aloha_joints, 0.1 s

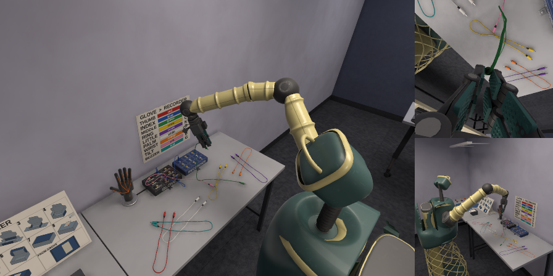R joints 133 20 37 85 -43 -93 -3, 757 -199 354, -34 -26 -90, 62 -79 -1, 11. Torso joints 655. Base. Camera -9 565 1152, 58 -58 -58, -70 -72 3
[2.329, 0.353, 0.644, 1.486, -0.759, -1.624, -0.050, 0.10, 0.655, 0.000, 0.000, 0.000]

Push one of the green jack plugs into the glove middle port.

[2.386, 0.386, 0.683, 1.489, -0.765, -1.604, -0.078, 0.00, 0.655, 0.000, 0.000, 0.000]
